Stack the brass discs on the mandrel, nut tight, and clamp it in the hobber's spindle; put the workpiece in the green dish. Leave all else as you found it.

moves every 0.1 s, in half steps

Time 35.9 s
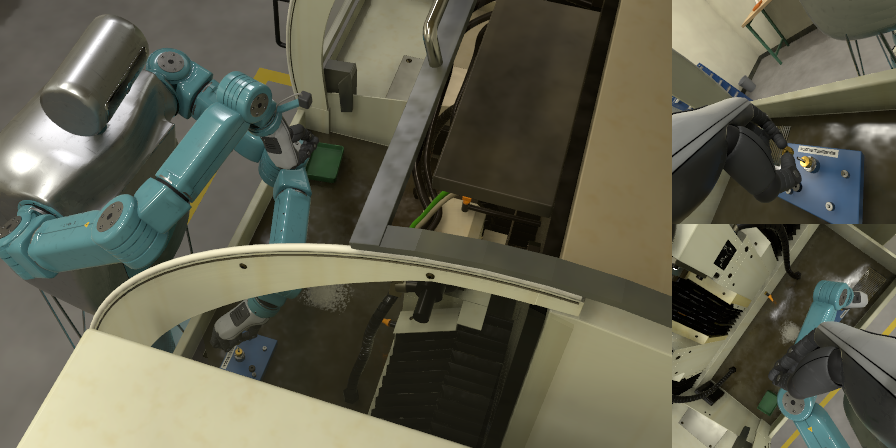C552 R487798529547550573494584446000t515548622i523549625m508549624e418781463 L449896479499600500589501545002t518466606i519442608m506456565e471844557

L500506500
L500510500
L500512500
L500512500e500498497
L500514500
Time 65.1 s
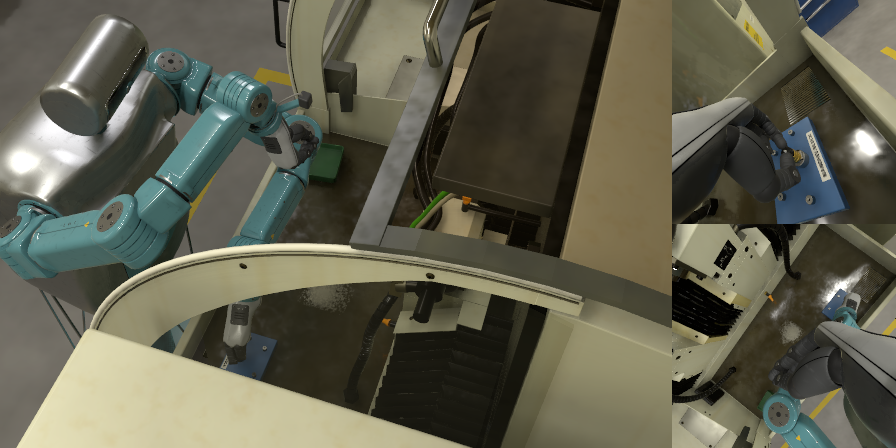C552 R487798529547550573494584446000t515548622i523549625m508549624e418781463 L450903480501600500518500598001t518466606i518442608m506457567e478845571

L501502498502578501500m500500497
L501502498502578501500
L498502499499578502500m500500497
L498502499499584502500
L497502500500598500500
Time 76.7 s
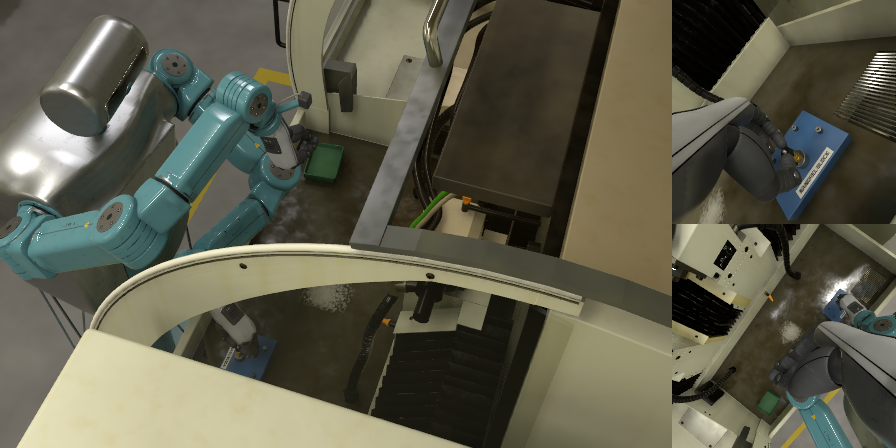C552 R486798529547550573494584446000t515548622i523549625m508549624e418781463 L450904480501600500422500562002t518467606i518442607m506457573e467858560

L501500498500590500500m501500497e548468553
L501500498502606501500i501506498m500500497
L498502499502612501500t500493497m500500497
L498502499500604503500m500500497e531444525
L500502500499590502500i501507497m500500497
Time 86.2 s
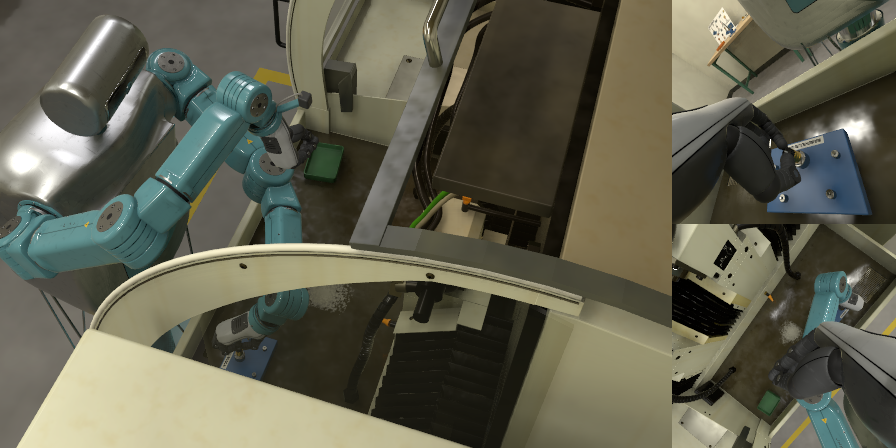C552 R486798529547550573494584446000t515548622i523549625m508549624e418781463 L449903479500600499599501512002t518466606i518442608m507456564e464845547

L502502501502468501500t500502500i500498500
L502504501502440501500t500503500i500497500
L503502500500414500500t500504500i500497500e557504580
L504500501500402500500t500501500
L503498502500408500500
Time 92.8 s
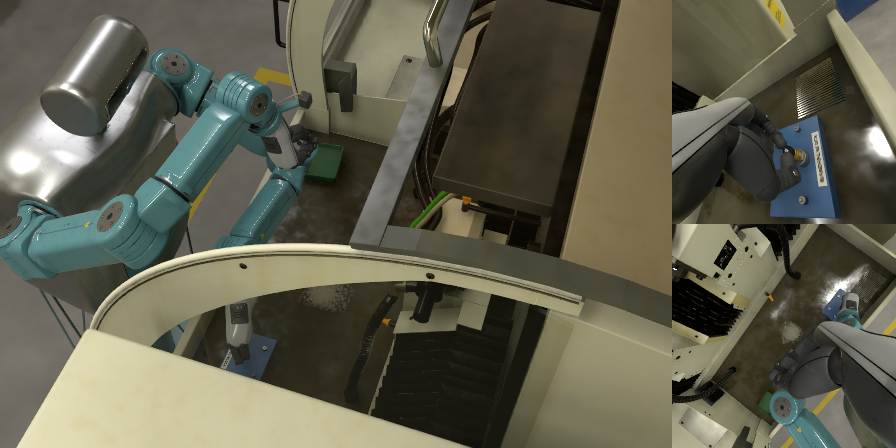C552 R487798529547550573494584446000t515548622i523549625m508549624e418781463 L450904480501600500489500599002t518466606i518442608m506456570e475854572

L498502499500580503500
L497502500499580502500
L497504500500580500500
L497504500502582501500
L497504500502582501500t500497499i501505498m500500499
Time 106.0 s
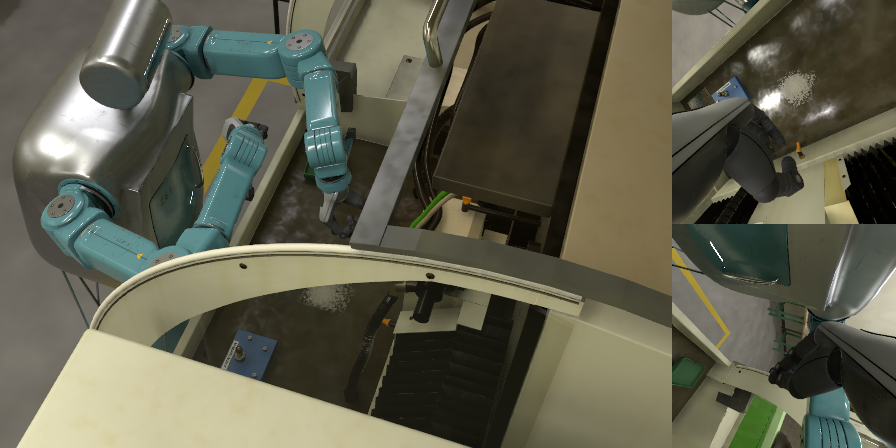C552 R462832564553558562423503563000t514549621i521545623m507549624e435802453 L514847516575564481566425505010t517471606i518435608m506457574e482805591

R545526505531536535500 L525478507498508483500
R553524504532536533500 L527478508498506483500
R559526503532536530500 L528478507498506483500
R564528499532538528500 L529478508499508482500
R571528494531540525500 L529478508499508482500
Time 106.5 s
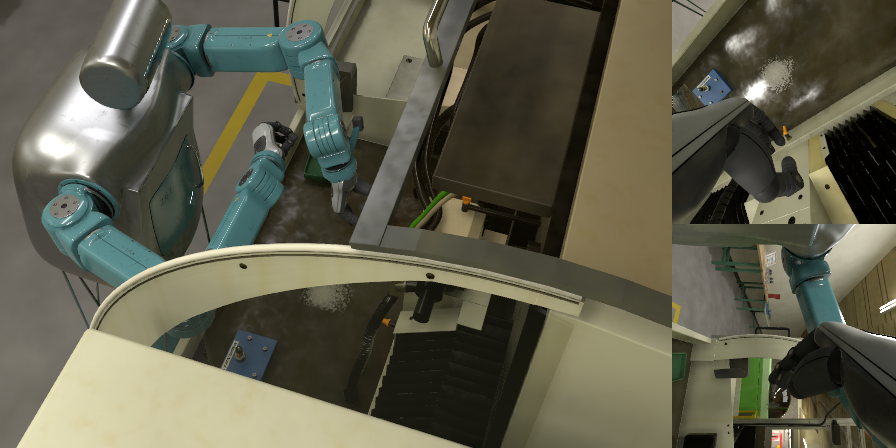C552 R475838565556557561449465579000t514549621i521545623m507549624e436814451 L520841518582552475555416503010t517471606i518435608m506457574e483803595

R576528491531542525500 L531476506498510483500
R580530486533544523500 L533476506496510482500
R582532483534544519500 L535474507498510480500
R584530480534546514500 L535474507498510480500e501488518
R584526477534546512500 L536474506496510479500
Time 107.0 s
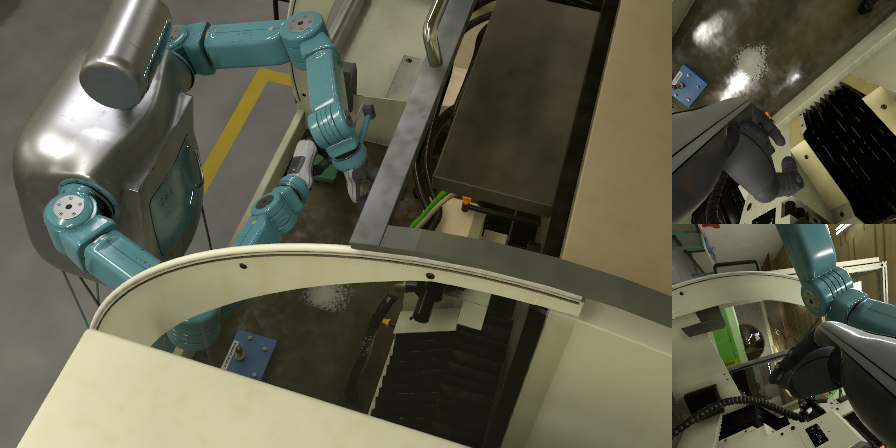C552 R499846561568552551496432573000t514549621i521545623m507549624e439828453 L530833519587536466538407500010t517471606i518435608m506457574e483801600

R582520473534546509500e510558520 L538472507496510479500
R580516469533546506500 L539468508497510478500
R578508465535548504500 L539466508497512478500
R575502462536548503500 L539466508497512478500
R571492459537546498500e509550540 L541464509497510478500
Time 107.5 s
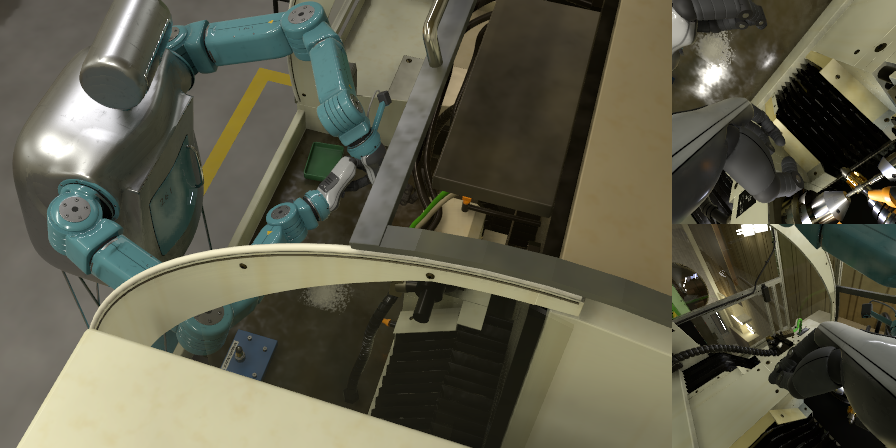C552 R519850552582544536525415547000t514549621i521545623m507549624e441844460 L540825521588519457520402499010t517471606i518435608m506457574e484800606

R563486458535544497500 L538464510499510476500
R550484463531540496500 L534468509499510479500
R537486468527532498500 L527474508500508484500
R524486476520522498500 L518480506499504489500
R514490486512514497500 L510488503499502492500
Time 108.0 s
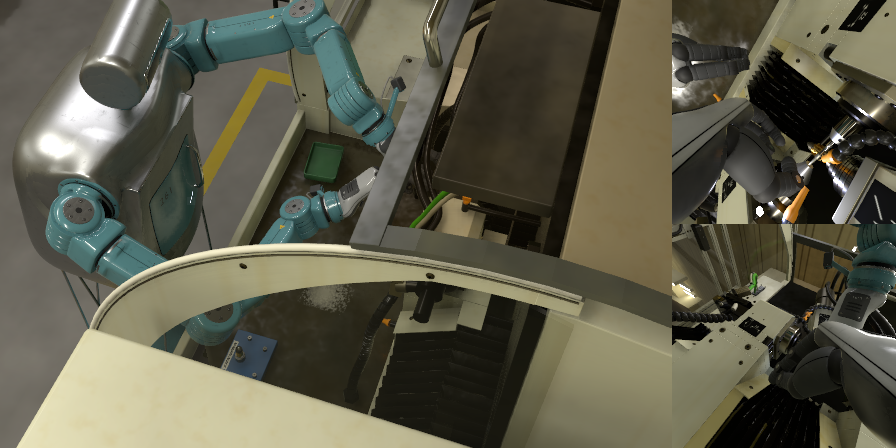C552 R533847542592536517535407510000t514549621i521545623m507549624e442852469 L549816523587502450503400499010t517471606i518435608m506457574e484799610

L504496501500502497500
hold
hold
R500500500
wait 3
L498498499
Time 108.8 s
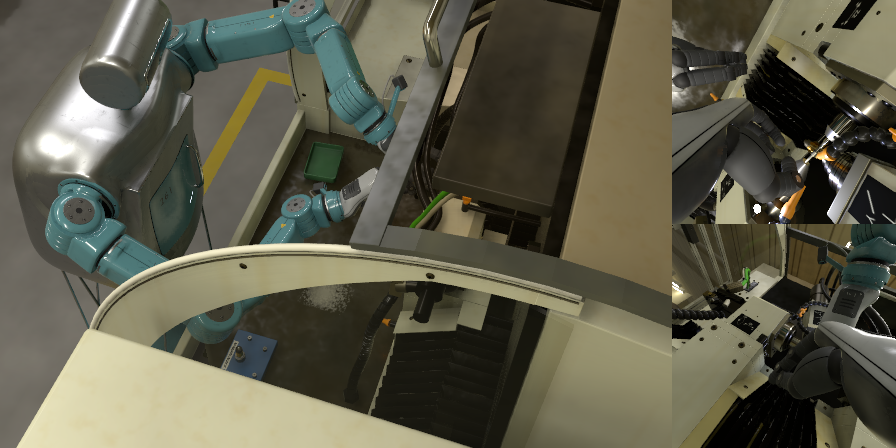C552 R535846540593534514534406505000t514549621i521545623m507549624e443853470 L550815523586500449500400500010t517471606i518435608m506457574e484800610

hold
hold
hold
R516498502t504519490i498487493m498492496 L507500498500494500500
R535496504t503513494i498491496m498494498e515486520 L512500494500484500500
R552494508t503509496i499494497m498495498 L520502490500474500500
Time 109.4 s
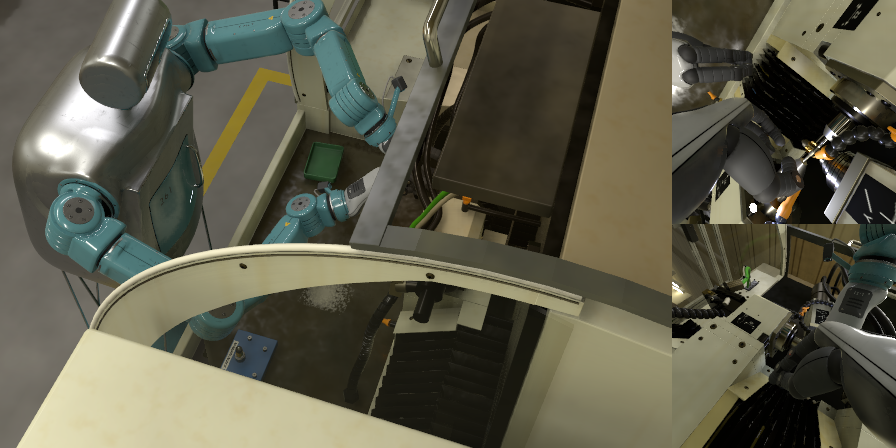C552 R538846541593534514534406505000t513549621i521545623m505549624e444852472 L551814523589501454501400500010t517471606i518435608m506457574e484799607

R564492509t503507497i499495497m499496498 L526500490501466498500
R568494510t504505498i500496498m500497499 L529500489500466500500
R567492509t503503499i499498499 L526500490500472500500
R557494509t503502499m501498499e520478546 L522502492500482500500
R541496506t503501500i499498499 L521500493498490499500
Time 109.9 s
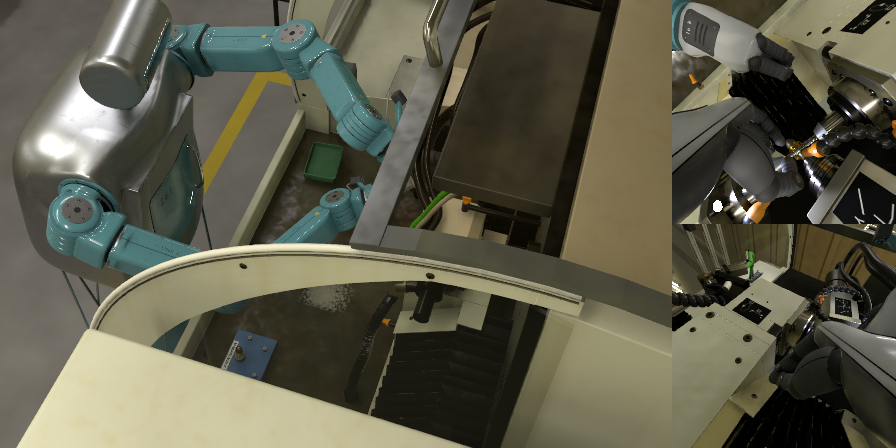C552 R554844543593534514534406505000t513549621i521545623m504549624e450848485 L558815521597501477501400499010t517471606i518435608m506457574e480800590

R522498504t503501500i500499499 L519500495
R507500501t503500500 L515500494500498500500
Ri500499500m500498500 L508500496
Ri499499500 L502500497
hold
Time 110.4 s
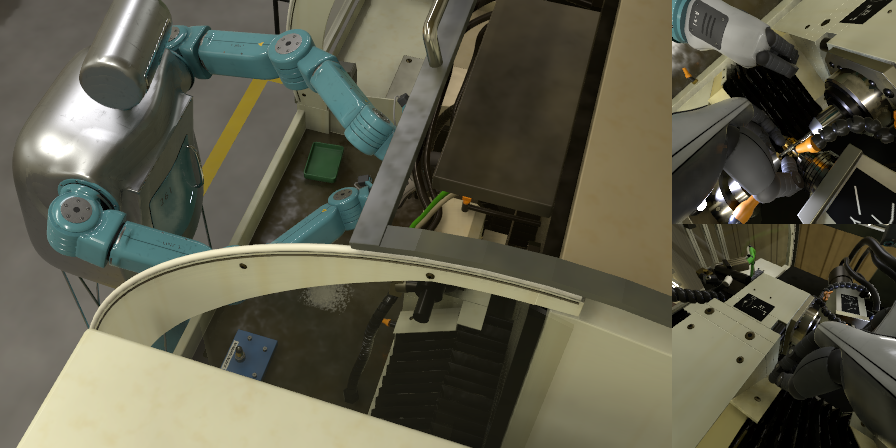C552 R558844544593534514534406505000t513549621i521546624m504549625e451847487 L562815520598501480501400500010t517471606i518435608m506457574e478801585

Lt500495501i500505500
hold
Lt500496500i501505500
Rt503500501 Li501506500
Lt500499500i501506500
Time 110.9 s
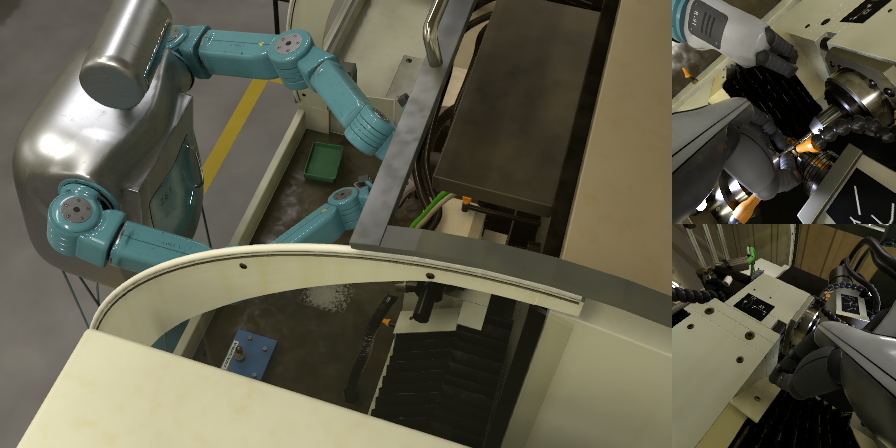C552 R558844544593534514534406505000t513549621i521546624m504549625e451847487 L562815520598500480500400500002t518466607i518441608m506457574e478801585

Lt500498500i500506500
Rt503499500 Lt500497500i500505499
Lt500497499
Ri500499500 Lt500497500i500501500
Lt500501499i500501499
Lt501499499i501504498m500500499
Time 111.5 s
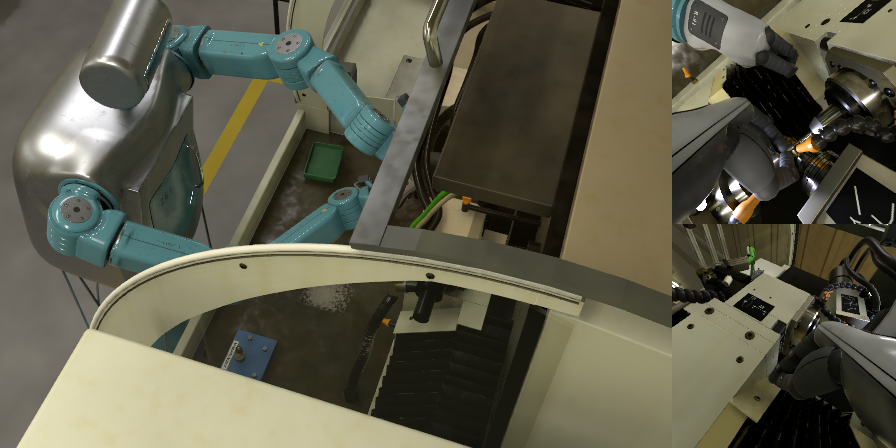C552 R558844544593534514534406505000t513549621i521546624m504549625e451847487 L562815520598500480500400500000t518464606i519447608m506457574e478801586

Lt500497498i501505497m500500497
Lm500500497
Lm500500497
Lt500499500i500503499m500500497
Lm500500497
hold
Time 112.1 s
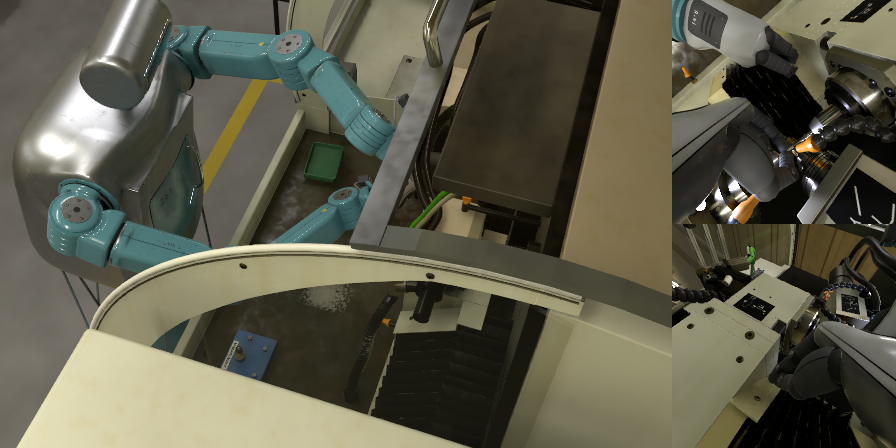C552 R558844544593534514534406505000t513549621i521546624m504549625e451847487 L562815520598500480500400500000t518463606i519448608m507457569e478801585

Lm500499499
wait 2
L500498500
hold
L501498498
hold
L500498500
hold
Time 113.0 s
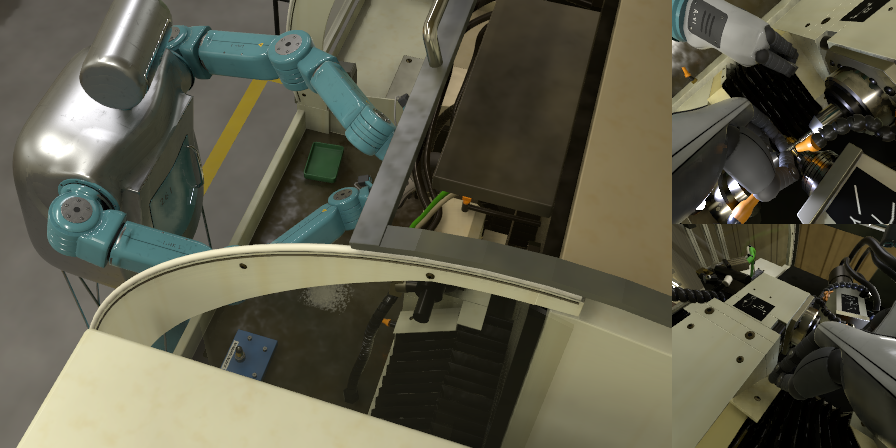C552 R558844544593534514534406505000t513549621i521546624m504549625e451847487 L562815520598500480500400500000t518463606i519448608m507456568e478801585

R500500503
R504500511
R507500521e507488523
R507498523e507484526 L500498500
R507498523e507486526
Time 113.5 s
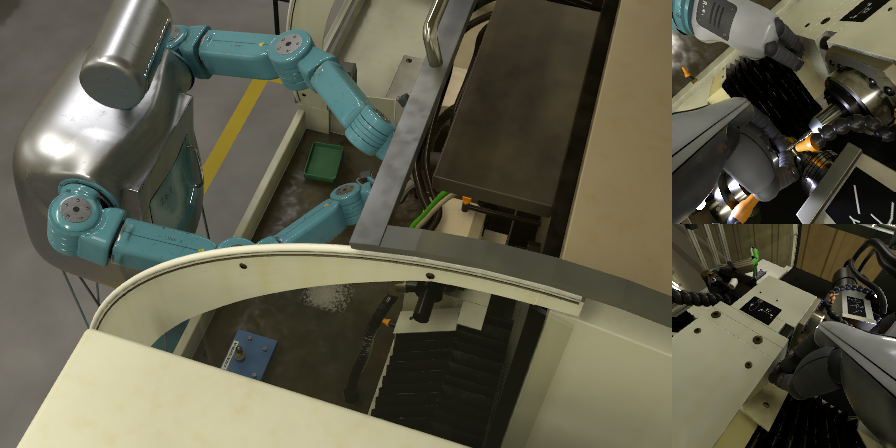C552 R559844547593534514534406505000t513548621i521545624m504549625e452845491 L562815520598500480500400500000t518463606i519448608m507456568e478801585

R506500525e506492528
R507502533
R509504540
R510504546 Li501504498
R512506550i500503501 L504500508t500498499i501504497m500500499
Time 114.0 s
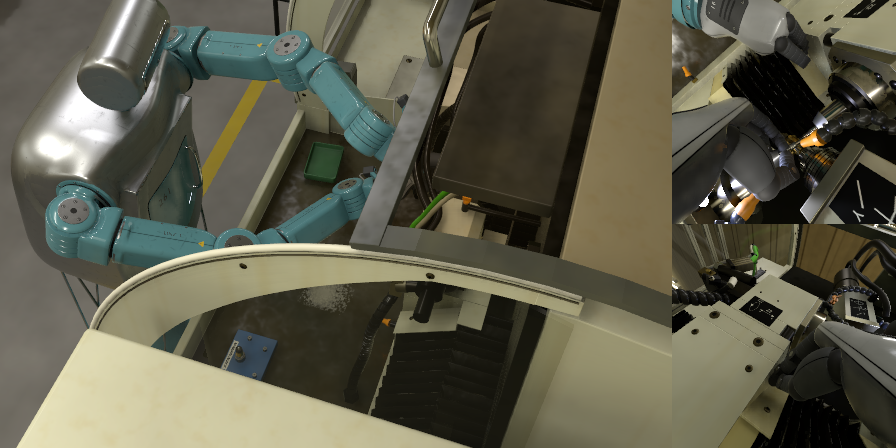C552 R560843548593534512534406504000t512547622i520542622m504548625e452843496 L561814519598500480500400500000t518463606i519447609m507456568e478801585

R512506553 L506500515i501505497m500500498
R509508550 L508500522m500500497
L507500526500500500500t500499499i501504498
L496502528m500500499
L482502526t501498499
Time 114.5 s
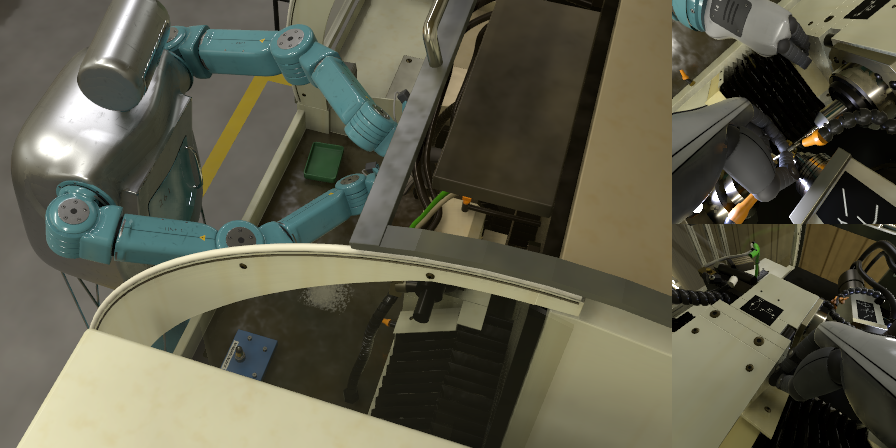C552 R562843551593534512534406504000t512547621i520542622m504549625e453843500 L561814523598500480500400499000t517463606i520449608m507456565e480800590

L467502522t500498499i500502498m500500501e506480541
R501504531 L459502524i500502499m500500502
R498504522 L460502522
R496504512 L466502517
R493502505 L481502511t501498499i501503498
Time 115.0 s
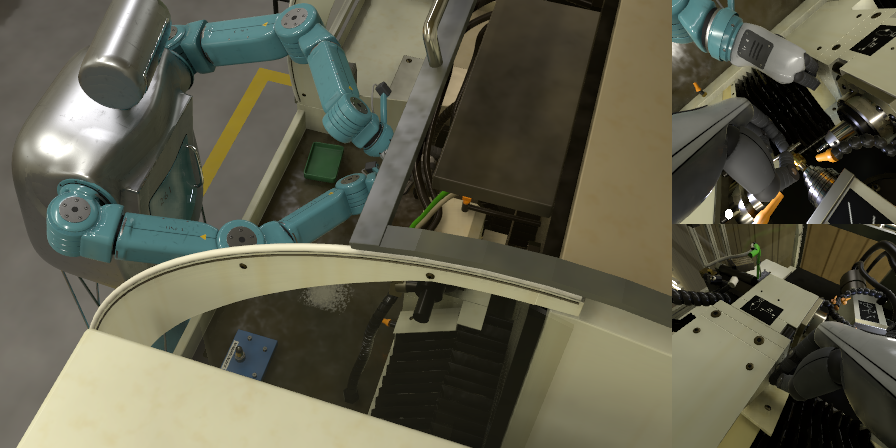C552 R562843552593534513534406505000t512548621i520544623m504549625e453843499 L551814527598500480500400500000t517463606i519448608m507456567e482796600

R492502497 Li501502499
R490500490 Li500502499m500500501
R490500484
R492500481 L498500499
R490502477
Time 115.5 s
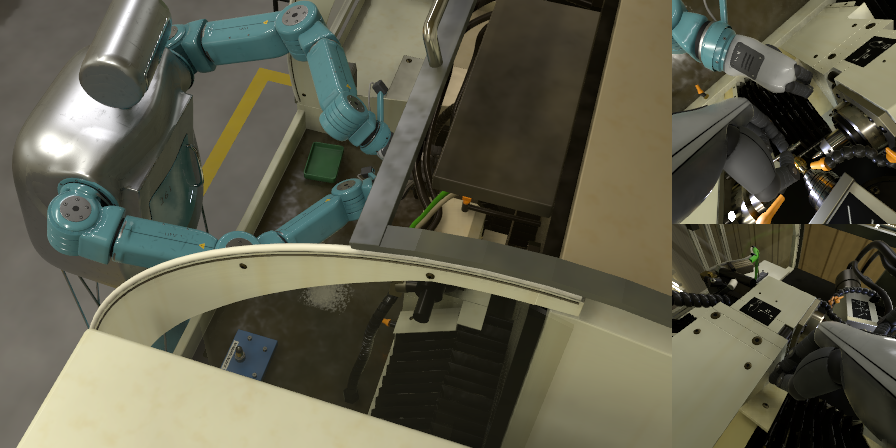C552 R559844549593534514534406505000t512548621i521545623m504549625e452844493 L550814528598500480500400500000t518463606i519448608m507456567e482796601

R476506479
R459510481
R445512482
R440514483
R446514485
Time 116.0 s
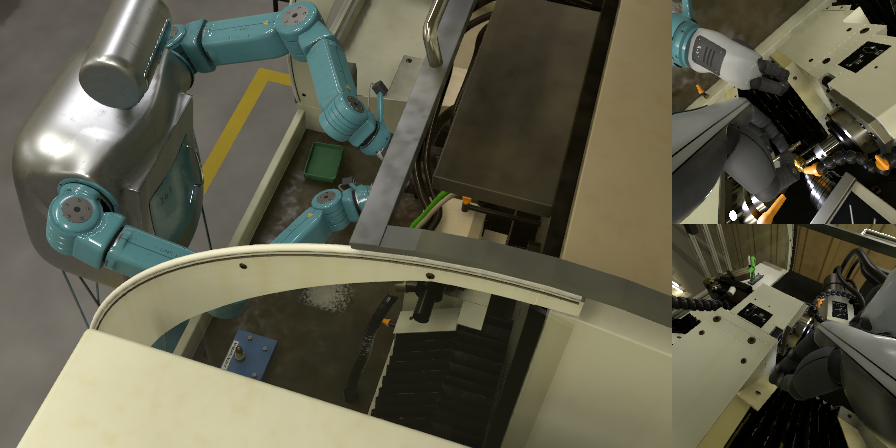C552 R550846544593534514534406505000t512548621i521545623m504549625e448849480 L550814528598500480500400500000t518463606i519448608m507456567e482796601

R457510489
R477506494
hold
hold
R500500500
hold
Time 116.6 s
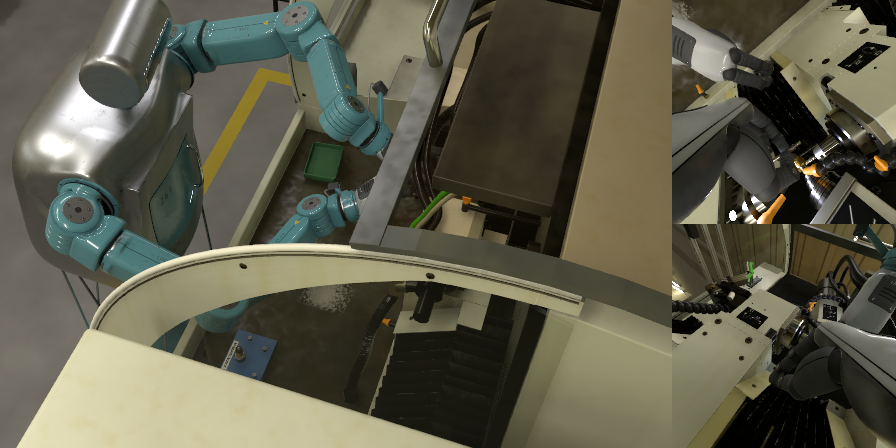C552 R542848542593534514534406505000t512548621i521545623m504549625e445852475 L550814528598500480500400500000t518463606i519448608m507456567e482796601

R500502500e502492501 L500502500
Re500488503
Re495486506 Le497488500
Re491484511 L500502500e496482499
R500502500e489480514 Le496482499
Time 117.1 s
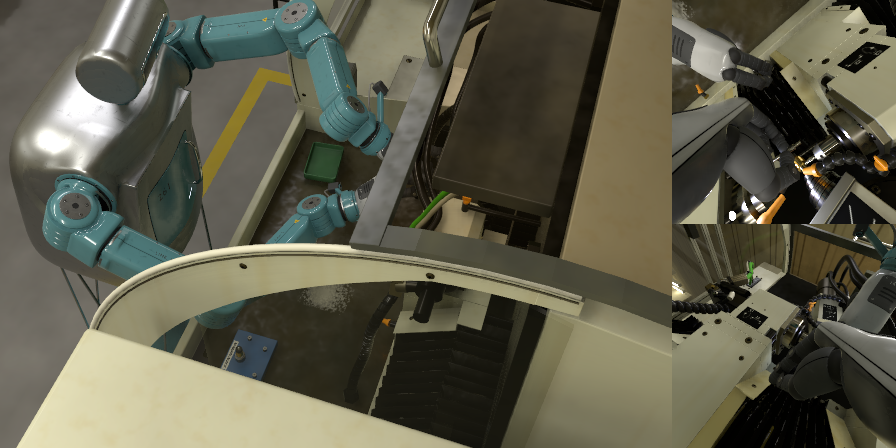C552 R542848542593534514534406505000t512548621i521545623m504549625e444848476 L550814528598500480500400500000t518463606i519448608m507456567e481794601

Re488478516 Le497482500
Re488476516 Le496480499
R500500500e489474517 Le496478499
Re489476517 L500500500e496480499
Re490478515 Le496482499
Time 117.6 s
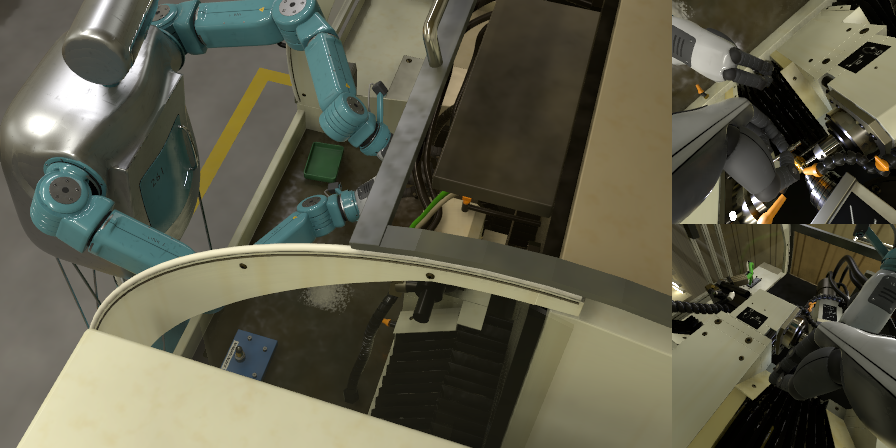C552 R542848542593534514534406505000t512548621i521545623m504549625e441842481 L550814528598500480500400500000t518463606i519448608m507456567e480788601

R500500500e493480512 Le497486500
Re494482511 L500500500e497488500
L500498500e497488500
Le500498500
hold
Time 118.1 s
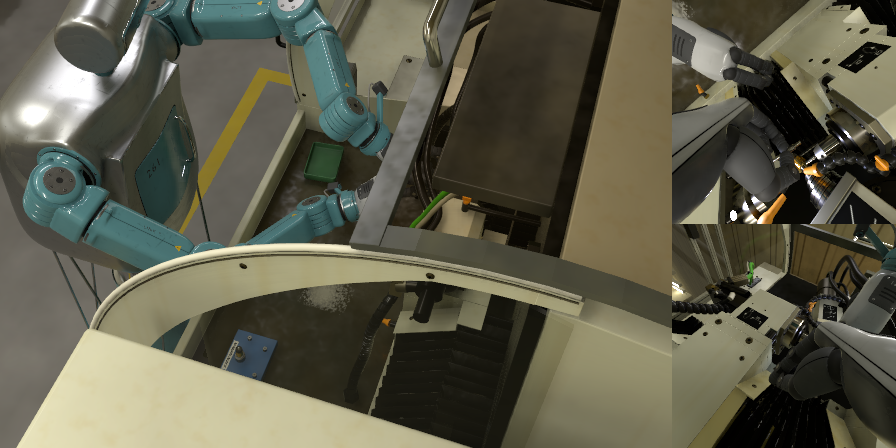C552 R542848542593534514534406505000t512548621i521545623m504549625e440838483 L550814528598500480500400500000t518463606i519448608m507456567e480786600

hold
hold
hold
L487502490493502502500
L474508477485504506500
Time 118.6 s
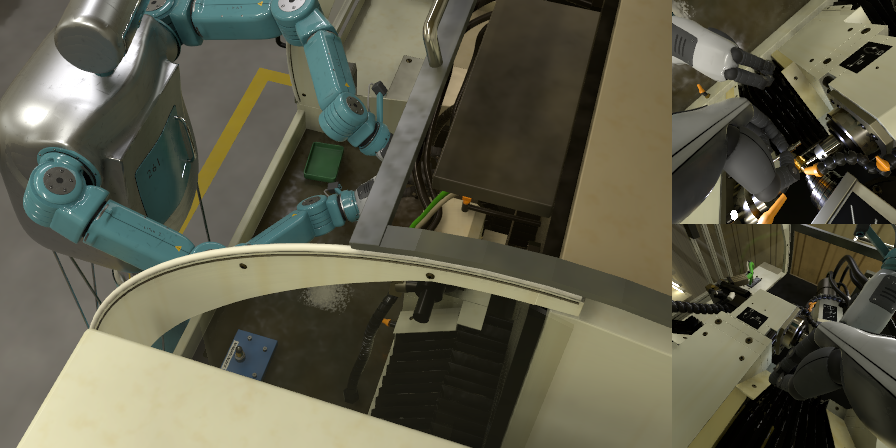C552 R542848542593534514534406505000t512548621i521545623m504549625e440838483 L549815527598500479501400502000t518463606i519448608m507456567e480786601

L455518460475508513500
L441522446466512517500
L429524434460514519500
L425524434456514521500
L426514442451510523500e507528511
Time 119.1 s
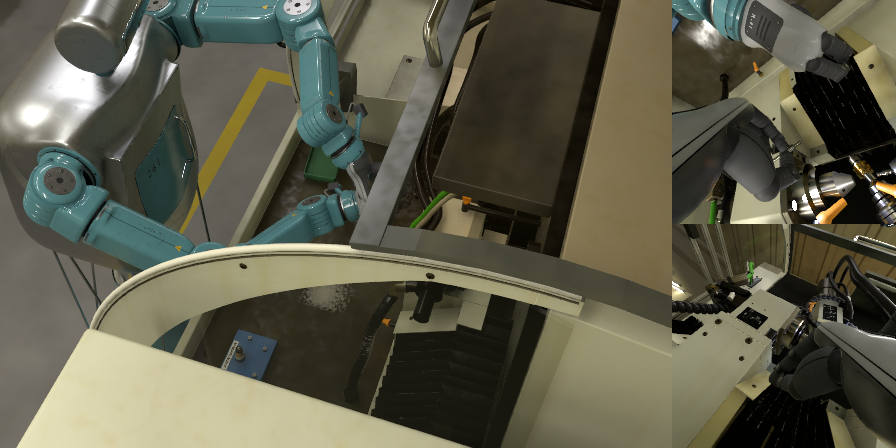C552 R542848542593534514534406505000t512548621i521545623m504549625e440838483 L533821512595507468517407532000t518463606i519448608m507456567e481792602

L430502453449508523500e508530516
L436494462449506523500i501503498e508534516
L439492470449502523500t500497499m500500499e507538521
L448486479449498523500i501504497m500500498e506546522
L456482488447498525500m500500497
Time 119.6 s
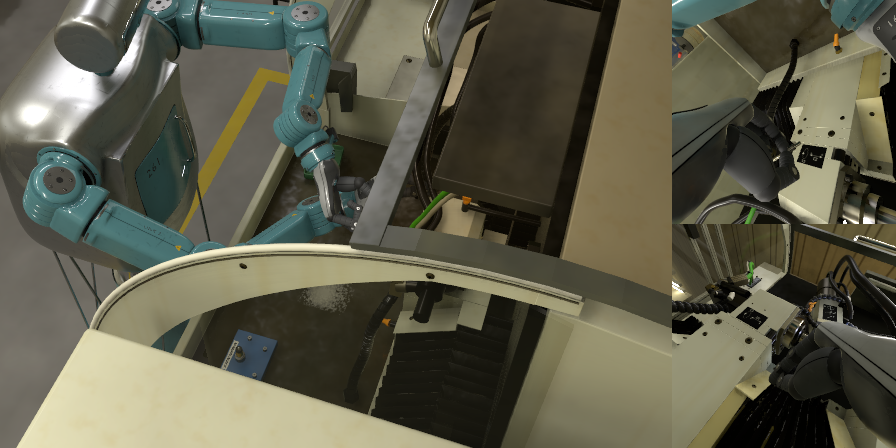C552 R542848542593534514534406505000t512548621i521545623m504549625e440838483 L516819502592510462536438570000t518463606i520449608m507456567e483801606

L464480497449494526500
R500500500 L471480505450492525500t500496499m500499498
L477480513450490525500
L482482519450488525500
L487484526452486526500t501496498m500500499
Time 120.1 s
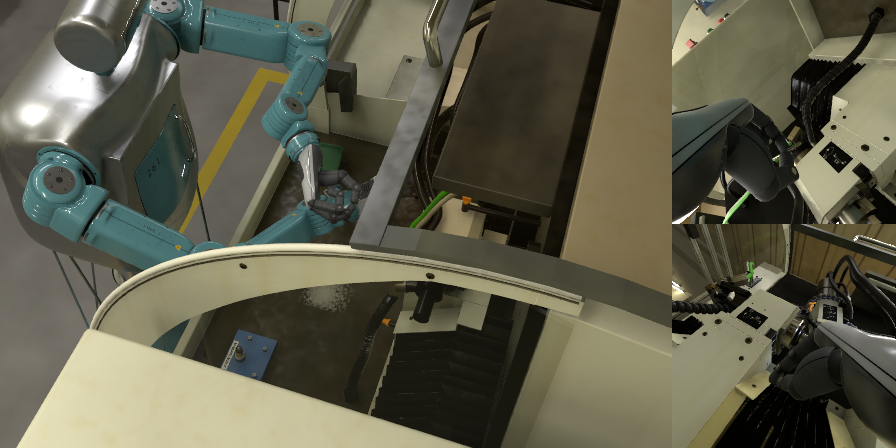C552 R542848542593534514534406505000t512548621i521545623m504549625e440838483 L508814504592514463538486591000t517463606i520449607m507455564e482819612

L494488531453484524500
L497492536453484524500
L500496538453482527500
L504500544453480527500
L507504546456478527500
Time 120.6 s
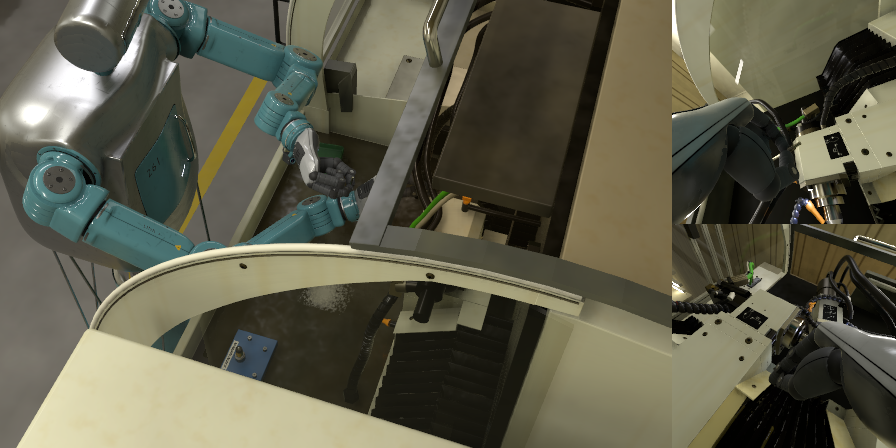C552 R542847542593534514534406505000t512548621i521545623m504549625e440838483 L508812514593523470521535591000t518463606i520449607m507455563e475839616

L510510551456476527500
L512514555456476527500
L516522561459474526500e454564507
L516526564461472528500e452558506
L518532565462470529500
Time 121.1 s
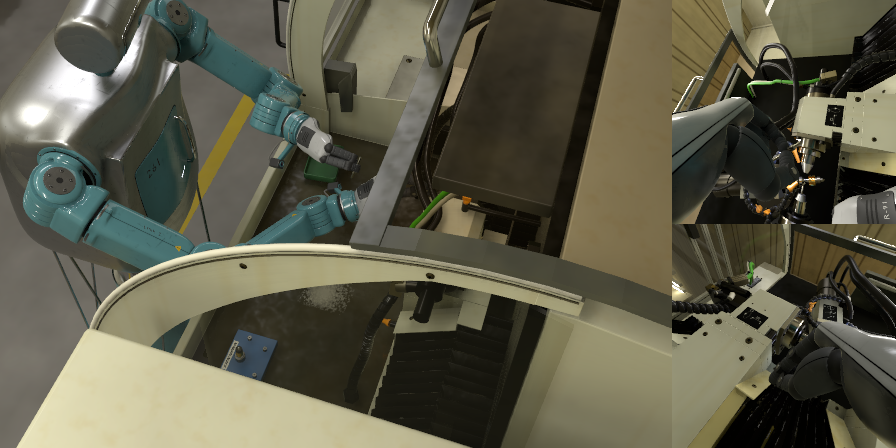C552 R542848542593534514534406505000t512548621i521545623m504549625e440838483 L511817529591535478492566574000t518463606i520449607m507455563e463857617

L518538568462468529500
L519546573465466528500
L518550575467466530500
L516558576469464529500e446536504
L514564580469462529500e464522517
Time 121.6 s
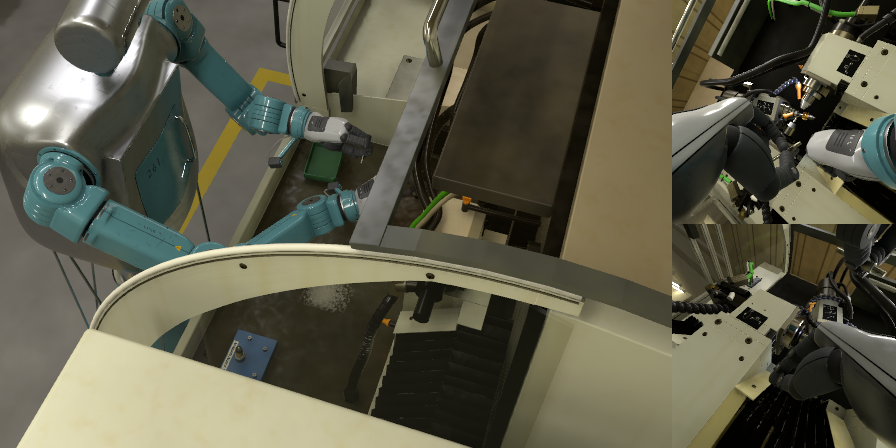C552 R542847542593534514534406505000t512548621i521545623m504549625e440838483 L516831551582556491450579537000t518463606i520449607m507455563e447869618

L510568581472460529500e467518520
L509572583475460531500
L503576581478462531500
L495578578481462531500e466514514
L488580577482462532500e476508521
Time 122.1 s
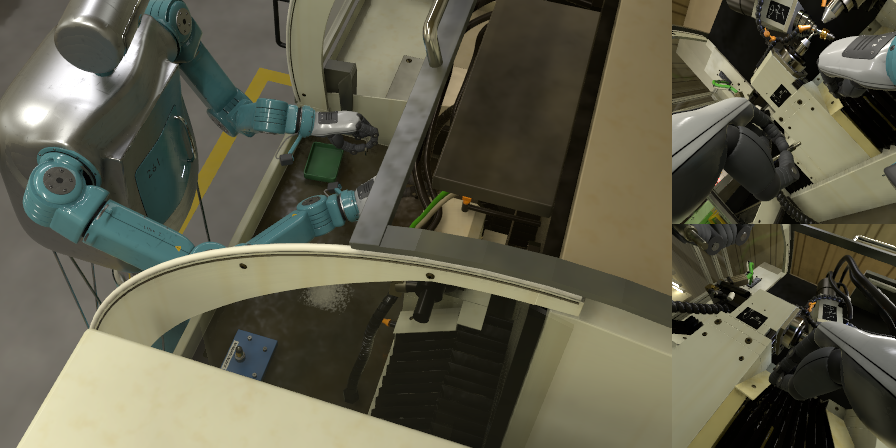C552 R542847542593534514534406505000t512548621i521545623m504549625e440838483 L516851573565576501424565496000t518463606i520449607m507455563e437874622

L484580576484462533500e469510514
L476580573487462533500e460514502
L466578570487464533500e457514497
L457578565488464534500e464510507
L449576562490464535500e474504517
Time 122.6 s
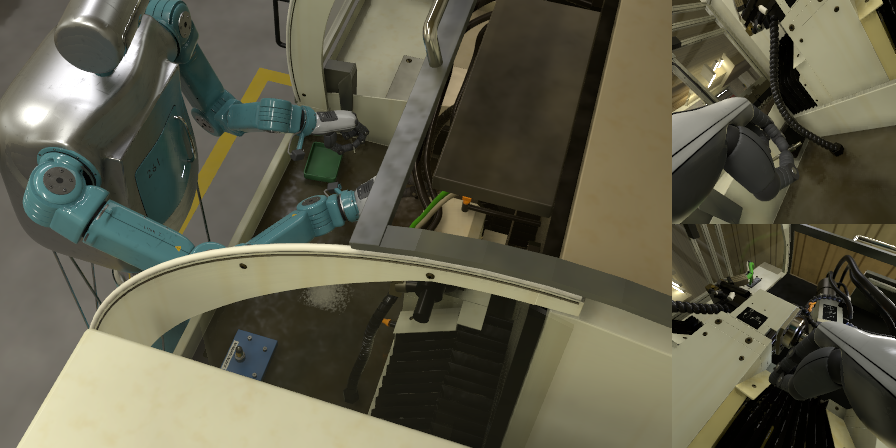C552 R542848542593534514534406505000t512548621i521545623m504549625e440838483 L509871591540591507416540464000t518463606i520449607m507455563e427877625

L446574562490466535500e472504516
L446574562488466534500e464508507
L450570557490468533500e462506500
L455564551491472531500e467504500
L466548540494478523500
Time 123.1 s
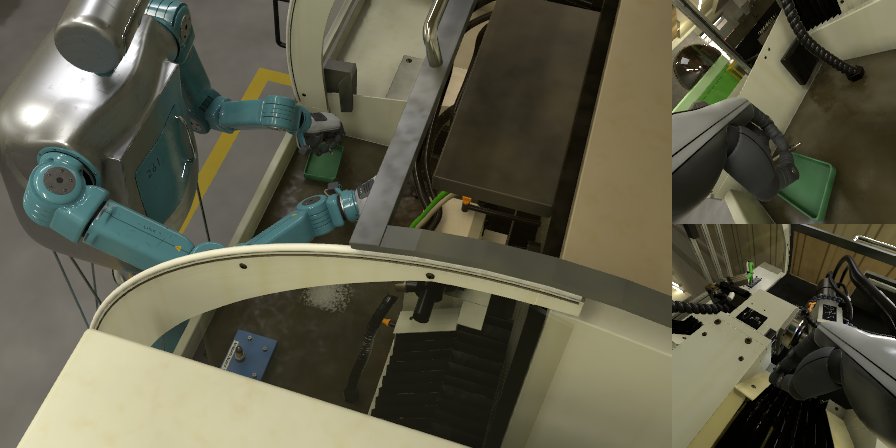C552 R542847542593534514534406505000t512548621i521545623m504549625e440838483 L492893609506600504425507434000t518463606i520449607m507455563e417879628

L477532526496486515500i500503499
L490516513499492507500t501497498i500502499
Lt501498499i500502500m500501502
Lm500501503
Lm500501504
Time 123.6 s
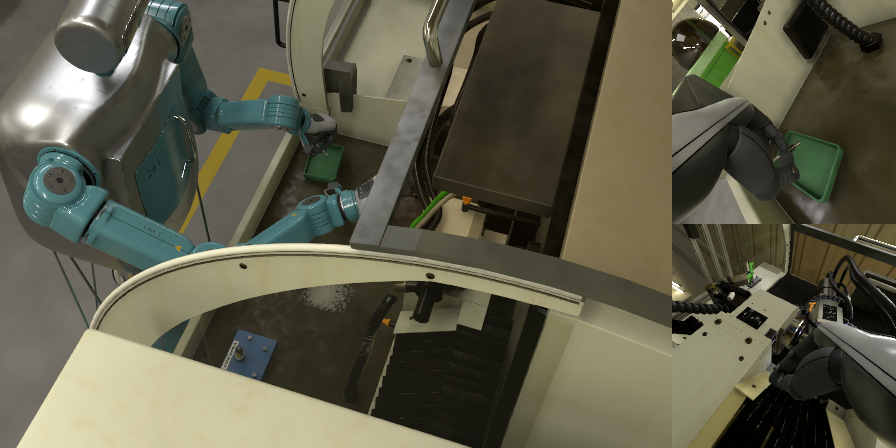C552 R542847542593534514534406505000t512548621i521545623m504549625e440838483 L489897612498600502430501429000t518463606i519448609m507456565e415879628

R499498502 L502502501
R489490507498498499500 L502512507
R476478514497496498500 L505526517
R457460525494490498500 L509540525
R440446534491486495500e495480461 L508548529
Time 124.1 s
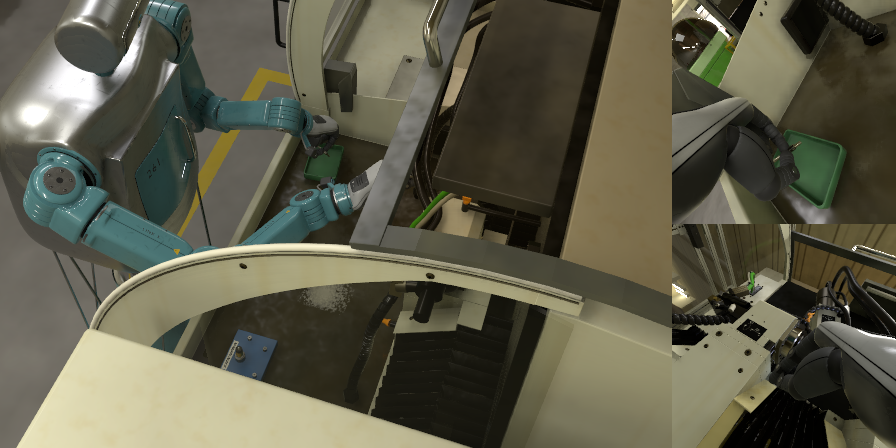C552 R537843545593533517532406509000t512548621i521545623m504549625e439837479 L490902615498600503429501429000t518463606i519448609m507456567e413879630

R424438542491480493500e496474456 L507542523
R416436546489476491500e495470455 L505534514i500503498
R411436545487474490500e495468458 L502530507
R409434545489472489500e494466462 L500530503
R409438545489468489500e496464466 L499528502
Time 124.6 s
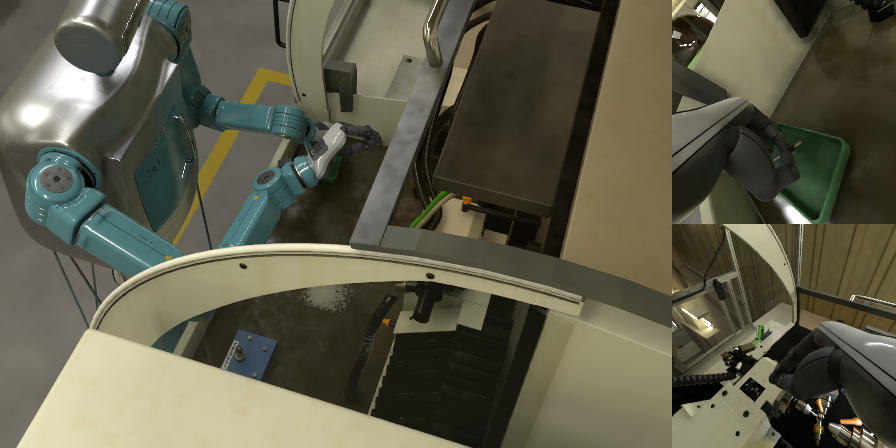C552 R514825557590529533521405524000t512548621i521545623m504549625e438829468 L491912619498600503430501429000t518463606i519448608m507456567e410879632

R407440547489466489500e498462470 L498524499
R409442545490464487500e497462475 L498514499
R409442545490462487500e497460478 Lt500499500i500502499
R409440545488462486500e501456483 L500500500i500501500
R411440545488460486500e503454487 Lt500501500i500499500
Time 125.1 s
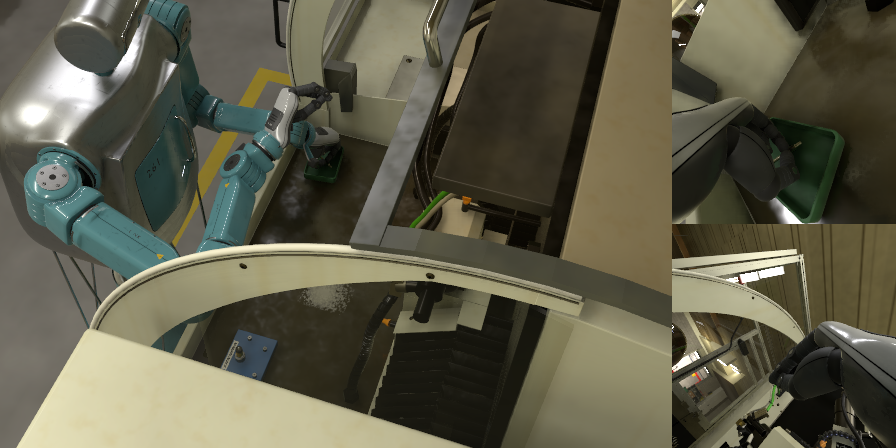C552 R489809570578523558500407538000t512548621i521545623m504549625e438818462 L491916619498600503430501429000t518463606i519448609m507456567e409879632

R411440545487458485500e503452492
R410440544485458483500e504450495 Lt500502500i500498500
R412444538484460485500e503450500 Lt500503500i499497500
R421450532483464486500e503454502 Lt500506501i499492500m500500501
R441462523486472489500e502468504 Lt500507501i499489499m500500502
